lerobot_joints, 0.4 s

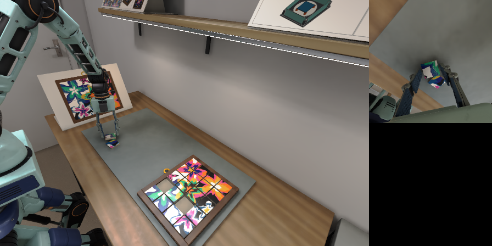R joints 4 33 29 120 -35 44 -16, 396 95 42, -7 -18 -98, 92 -40 1, 58. Torso joints 330. Base. Camera 163 -657 598, 59 58 -56, 72 -69 6
{"j1.pos": 3.6, "j2.pos": 32.9, "j3.pos": 28.8, "j4.pos": 120.1, "j5.pos": -34.5, "j6.pos": 44.3, "j7.pos": -16.1, "grip.pos": 42, "t1.pos": 330.5, "forward.pos": 0.0, "left.pos": 0.0, "turn_left.pos": 0.0}

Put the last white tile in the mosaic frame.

{"j1.pos": 3.5, "j2.pos": 33.1, "j3.pos": 28.6, "j4.pos": 120.2, "j5.pos": -34.8, "j6.pos": 43.8, "j7.pos": -16.0, "grip.pos": 42, "t1.pos": 330.5, "forward.pos": 0.0, "left.pos": -0.2, "turn_left.pos": 0.0}
